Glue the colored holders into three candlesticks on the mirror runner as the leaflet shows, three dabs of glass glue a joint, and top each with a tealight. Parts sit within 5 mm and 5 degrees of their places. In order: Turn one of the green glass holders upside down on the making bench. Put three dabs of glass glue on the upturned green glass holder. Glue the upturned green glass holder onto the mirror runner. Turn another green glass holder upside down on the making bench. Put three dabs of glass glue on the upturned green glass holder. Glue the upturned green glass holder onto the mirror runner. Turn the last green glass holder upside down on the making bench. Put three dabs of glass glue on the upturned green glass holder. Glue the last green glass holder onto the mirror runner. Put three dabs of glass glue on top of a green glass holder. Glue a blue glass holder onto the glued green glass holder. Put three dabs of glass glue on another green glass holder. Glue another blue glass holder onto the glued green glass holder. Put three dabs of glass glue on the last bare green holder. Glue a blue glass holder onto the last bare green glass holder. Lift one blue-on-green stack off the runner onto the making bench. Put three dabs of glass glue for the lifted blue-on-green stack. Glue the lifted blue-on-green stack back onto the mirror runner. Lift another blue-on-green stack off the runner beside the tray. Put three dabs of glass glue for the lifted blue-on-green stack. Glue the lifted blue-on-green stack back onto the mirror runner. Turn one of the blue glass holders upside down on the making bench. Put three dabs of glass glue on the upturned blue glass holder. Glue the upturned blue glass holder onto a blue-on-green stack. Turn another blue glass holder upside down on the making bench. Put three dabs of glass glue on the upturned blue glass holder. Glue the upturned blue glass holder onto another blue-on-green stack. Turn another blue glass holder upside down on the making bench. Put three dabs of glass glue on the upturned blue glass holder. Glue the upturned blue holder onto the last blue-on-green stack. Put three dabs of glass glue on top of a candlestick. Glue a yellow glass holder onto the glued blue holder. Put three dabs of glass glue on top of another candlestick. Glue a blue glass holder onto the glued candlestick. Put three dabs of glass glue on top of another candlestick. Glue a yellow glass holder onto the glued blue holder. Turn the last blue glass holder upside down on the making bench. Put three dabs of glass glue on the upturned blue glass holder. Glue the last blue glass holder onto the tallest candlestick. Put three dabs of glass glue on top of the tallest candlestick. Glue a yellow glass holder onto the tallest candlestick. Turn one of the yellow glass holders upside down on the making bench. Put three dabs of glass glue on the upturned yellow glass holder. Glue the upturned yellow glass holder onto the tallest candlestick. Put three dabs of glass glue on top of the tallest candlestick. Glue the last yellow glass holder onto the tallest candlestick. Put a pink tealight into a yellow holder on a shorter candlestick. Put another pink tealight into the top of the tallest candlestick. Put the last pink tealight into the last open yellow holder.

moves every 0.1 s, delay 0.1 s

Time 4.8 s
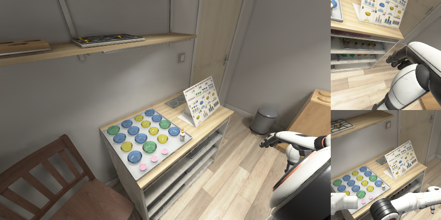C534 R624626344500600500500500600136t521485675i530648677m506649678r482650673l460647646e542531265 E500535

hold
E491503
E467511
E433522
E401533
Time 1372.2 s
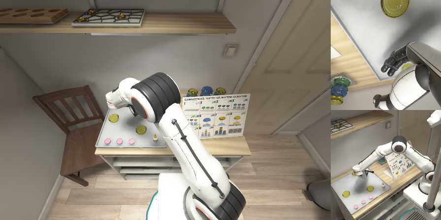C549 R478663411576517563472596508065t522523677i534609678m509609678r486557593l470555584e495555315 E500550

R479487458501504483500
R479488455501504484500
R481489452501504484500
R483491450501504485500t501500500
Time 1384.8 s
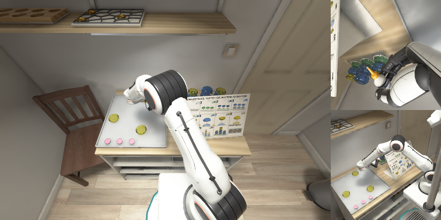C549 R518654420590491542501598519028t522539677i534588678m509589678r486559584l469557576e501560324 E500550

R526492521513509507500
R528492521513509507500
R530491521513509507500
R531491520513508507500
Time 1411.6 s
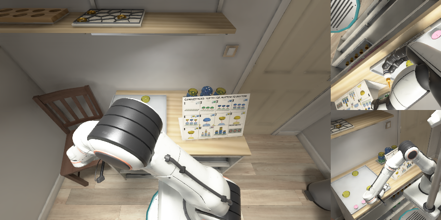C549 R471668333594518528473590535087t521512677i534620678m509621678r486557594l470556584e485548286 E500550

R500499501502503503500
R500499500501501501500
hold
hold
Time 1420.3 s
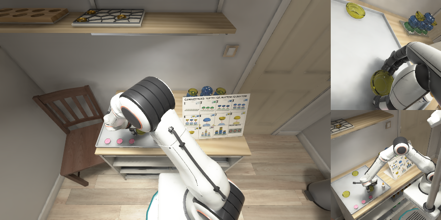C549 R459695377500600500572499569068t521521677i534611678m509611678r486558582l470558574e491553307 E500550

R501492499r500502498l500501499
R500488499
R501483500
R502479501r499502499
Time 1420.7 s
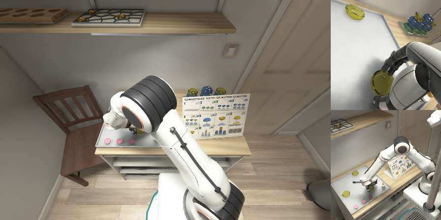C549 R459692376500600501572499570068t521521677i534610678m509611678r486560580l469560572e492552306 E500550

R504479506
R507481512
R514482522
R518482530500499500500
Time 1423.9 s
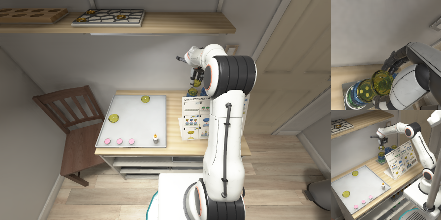C549 R559651449500600500565500576068t522521677i534610678m509611678r485561579l469560572e540548325 E500550

R542500500501499500500
R539502500
R530507500
R519509500
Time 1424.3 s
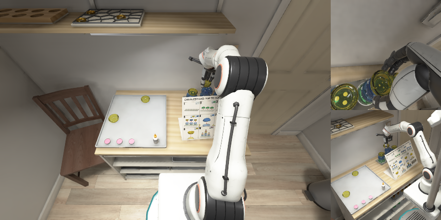C549 R577652449500600500564500577068t522521677i534610678m509611678r485561579l469560572e547549326 E500550

R508510499
R502508499
R499506499
R499503499500500499500
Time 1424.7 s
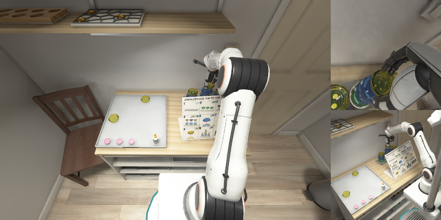C549 R583657450500600500564500576068t522521677i534610678m509611678r485561579l469560572e550551327 E500550

hold
hold
hold
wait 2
R499498499
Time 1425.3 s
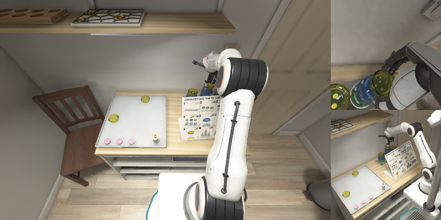C549 R583658450501600500564499576068t522521677i534610678m509611678r485561579l469560572e549551328 E500550

hold
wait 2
R500500499
R500501498
R500502498
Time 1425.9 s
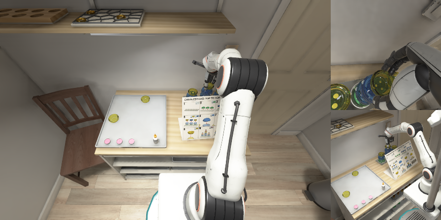C549 R582658450501600500564499576068t522521677i534610678m509611678r485561579l469560572e549551328 E500550

R500502499
R500502499
R500502499
R500501499
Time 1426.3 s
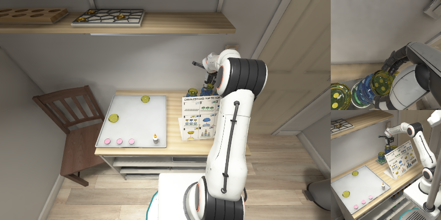C549 R582659450501600500564499576068t522521677i534610678m509611678r485561579l469560572e549552328 E500550

R500503498
R500504498
R500499499
hold
R500499499
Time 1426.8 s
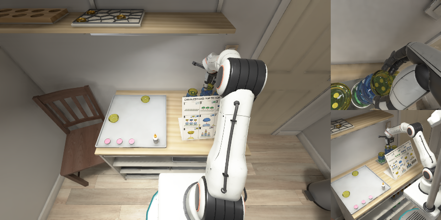C549 R582659450501600500564499576068t522521677i534610678m509611678r485561579l469560572e549552328 E500550

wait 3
R500500498501497500500
R500500498501494501500
R501501498501493501500
R500501499500492500500
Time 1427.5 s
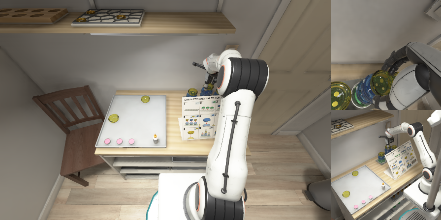C549 R582659449500600501561499579068t523521677i534611678m509611678r485561579l469560572e550551327 E500550

R500501499500494500500
R500501499501496500500
hold
R500501499500499500500
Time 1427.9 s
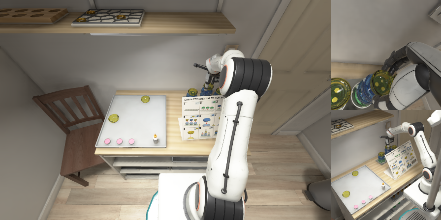C549 R582659450500600501554499584068t523521677i534611678m509611678r485561579l469560572e551551327 E500550

Rt497513498i500494499
hold
hold
hold
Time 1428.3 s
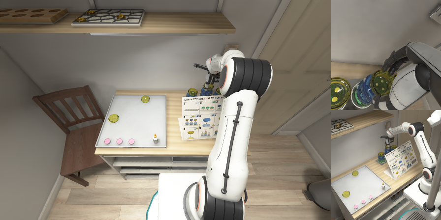C549 R582659450500600501553499585068t522521677i534610678m509611678r485561579l469560572e551551327 E500550

R501500498
hold
hold
hold
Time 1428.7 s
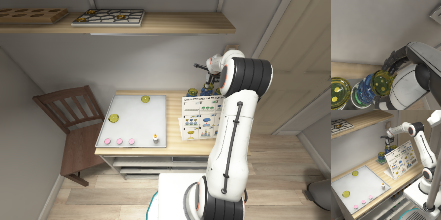C549 R582659450500600501553499585068t521521676i534610678m509611678r485561579l469560572e551551327 E500550

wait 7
Rt500511499i500495500m499495499
Rt500509499i500496500
R500500499t500508499m499496499
Rt500507500i500497500m500496499
Rr500500501
Rt500507500l501499501
Rr500499502l501499502
Rt500506500m500497500
hold
Rr500500501l501499501
Rt500506499
hold
hold
R500498499
hold
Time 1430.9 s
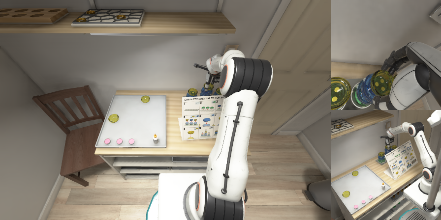C549 R582659449500600501553499585069t522521676i535611678m509612678r486560582l470558575e551551327 E500550

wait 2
R500499499t500503500i499499500m500498500
Rt500501500i500499500m500499500
R500500499t500499500i500501500m500501500
Rt500499500i500502500m500502500
Rt500498500i500503500m500503500
Rt500497500i500503500m500503500
Rt500493500i500508500m500507500r500499503l500499502
Rr500498506
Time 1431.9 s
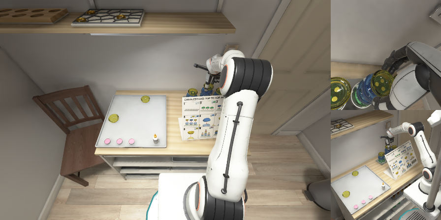C549 R582660450500600501553499585075t522518677i535614678m509615678r486560582l470558575e551551327 E500550

Ri499504500r500498506l501497504
Rt500499500i499501500r500499507l501497504
Rr500498504l501498504
Rr500500503
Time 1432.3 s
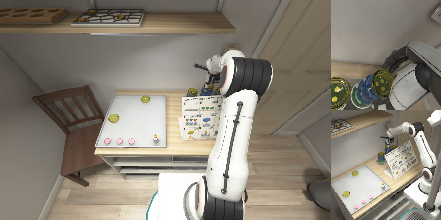C549 R582660450500600501553499585087t521512677i534620678m509621678r486557589l470555579e551551327 E500550

R500498499m500500499r500500502l500500502
hold
Rl500501502
Rr500500501
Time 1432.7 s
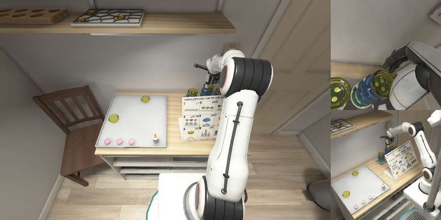C549 R582659450500600501553499585087t521512677i534620678m509621678r486557593l470554583e551551326 E500550

Rl500501502
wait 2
R500497499
R500495499
R500490499
R500486499
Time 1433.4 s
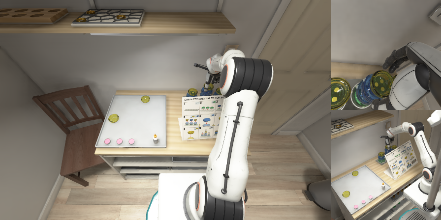C549 R582659450500600501553499585087t521512677i534620678m509621678r486557594l470555584e551550326 E500550

R500484499
R500486499
R500490499
R500494499
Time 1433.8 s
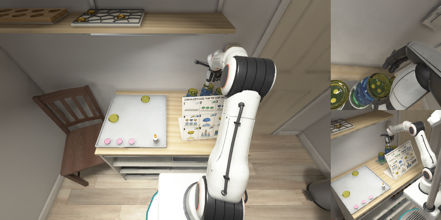C549 R582653449500600501553499585087t521512677i534620678m509621678r486557594l470555584e551549324 E500550

hold
hold
hold
R493499499500499500500
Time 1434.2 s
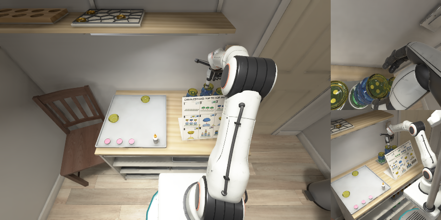C549 R582652449500600501553499585087t521512677i534620678m509621678r486557594l470555584e551548324 E500550

R485499498500497499500
R476500496501495497500
R468501496501492495500
R461503497500489494500
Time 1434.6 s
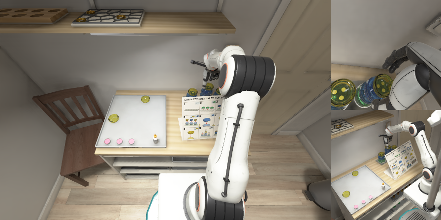C549 R575652449503600502548497587087t521512677i534621678m509621678r486557594l470555584e548547323 E500550

R459503499501487493500
R462504501501486492500
R464504503501485492500
R463505503500484493500
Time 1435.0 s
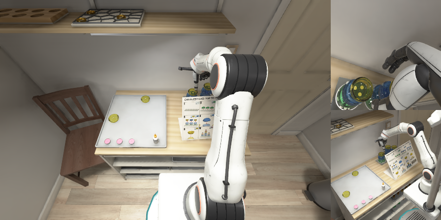C549 R559653450514599505529491595087t521512677i534621678m509621678r486557594l470555584e542545321 E500550

R462506502500484493500
R463507500501485493500
R463508499501485492500
R463507499501485492500
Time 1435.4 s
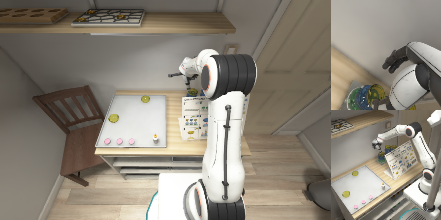C549 R543656451524596510505489599087t521512677i534621678m509621678r486557594l470555584e537546322 E500550

R463508498501485493500
R467507498501486494500
R472506499501488495500
R482504499500493497500
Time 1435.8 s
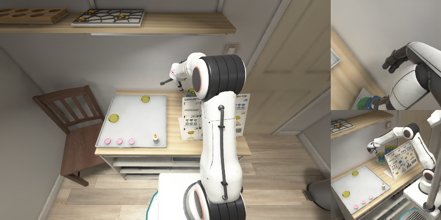C549 R528659451533593517482488598087t521512677i534621678m509621678r486557594l470555584e532546322 E500550

R491502499500496499500
R497499500
R500499499
hold
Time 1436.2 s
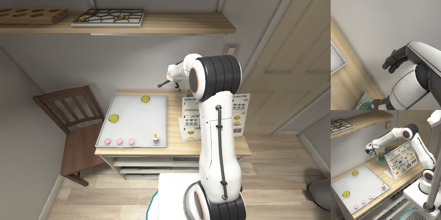C549 R524660452534592519476489596087t521512677i534621678m509621678r486557594l470555584e530547323 E500550

R501499499500500500500
R501499499
hold
Rt500497501i499504501m500493498
Rt500489501i495513501m498470486
Rt500480500i493522499m498451461
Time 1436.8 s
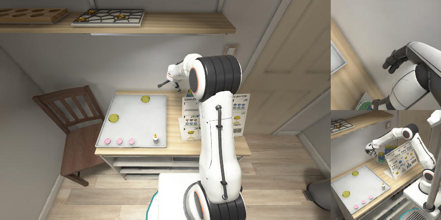C549 R524661452534592519476489596088t521510677i533624679m509615676r486557594l470555584e530547323 E500550

Rt500479499i492520498m500454440
Rt500484498i495510499m499475447
Ri494506498m501492476
Ri496503499m502498491
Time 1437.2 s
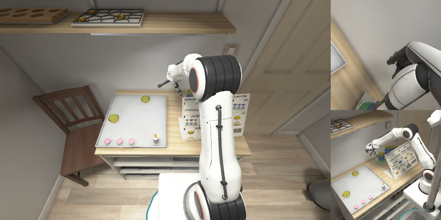C549 R524661452534592519476489596097t521485676i525646677m508563611r486557594l470555584e530547323 E500550

Rm501500496
hold
R500499499t500507502i500497501m500500498
R496500499500498499500t500512501i500493501
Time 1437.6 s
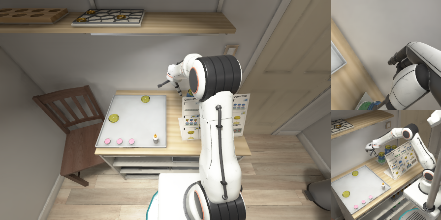C549 R524661452534592519476489596098t521485675i521647677m509562606r486557594l470555584e530547323 E500550

R491502499500496498500t500516501i500488501
R483504499501493496500t500511500i500490500
R475506499501490494500t500510500i500493499
R468508498501488493500t500511500i500493499
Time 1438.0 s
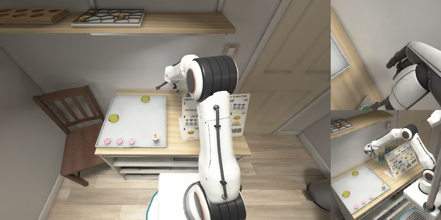C549 R518662452536590522468490594074t521502677i522632679m509562605r486557594l470555584e528548323 E500550

R463509498502487492500t500505500i500490500
R460510499502486491500t500504500i500491500
R458511499503485491500t500503500i500495500
R459510499503485492500t500501500i500499500
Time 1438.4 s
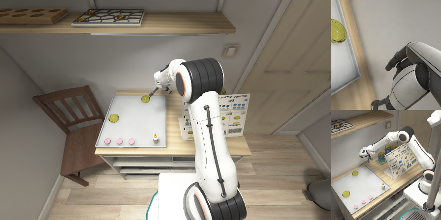C549 R502666452543584532448494585060t521510677i522622678m509562605r486557594l470555584e522551325 E500550

R457511497503485493500t500505500i500496500m500500496r500501496l501501497
R454510498504486493500t500499500i499500500m500500501r500500499l501500500
R452510497505486493500t500503500i500496500m500500499r500500499l500500499
R452511495505486494500t500499500i500501500m500500502r500500502l500500502
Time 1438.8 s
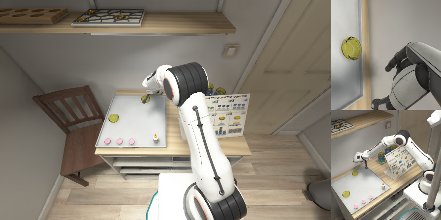C549 R482671453544577546431497572057t521512677i521620678m509562604r486557592l470555583e514555327 E500550

R457512494505488495500
R462514495504489496500r500500501
R470515495503491497500
R481517497502494498500
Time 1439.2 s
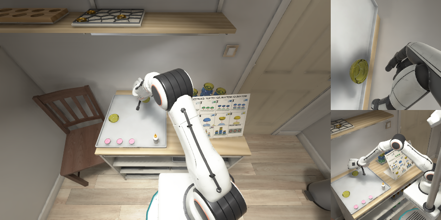C549 R464677451542570558419500559057t521512677i521620678m509562605r486557594l470556585e506561328 E500550

R488518498502496499500
R494518499
R498514499
R500509499
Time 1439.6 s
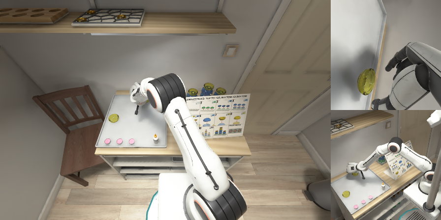C549 R458685451541568561417501555057t521512677i521620678m509562605r486557594l470556585e502567331 E500550

R501504499
hold
hold
hold
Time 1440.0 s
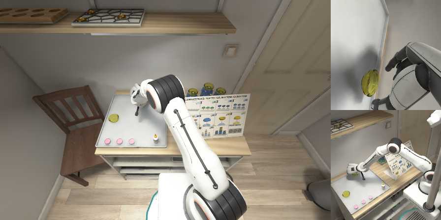C549 R458687451540568561416500555057t521512677i521620678m509562605r486557594l470556585e501569332 E500550

hold
hold
R502498499
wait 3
R501502499
R501505498
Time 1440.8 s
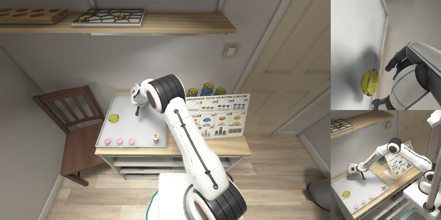C549 R458687451540568561416500555057t521512677i521620678m509562605r486557594l470556585e501568332 E500550

R501509498
R501510497
R502509497
R502508498500499500500
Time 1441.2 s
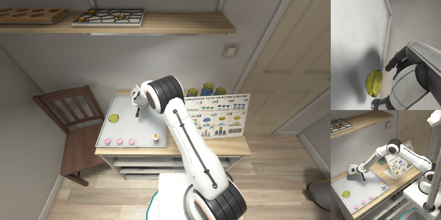C549 R459691450540568561416500555057t521512677i521620678m509562605r486557594l470556585e501571333 E500550

R502506499
R501504499
R500502499
R500501499
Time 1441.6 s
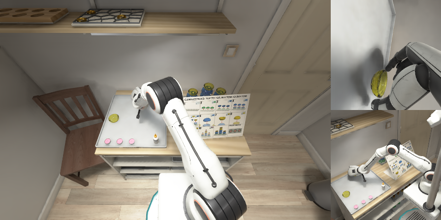C549 R459694450540568561416500554057t521512677i521620678m509562605r486557594l470556585e500572334 E500550

R501500499
hold
hold
R502499499
R503499500
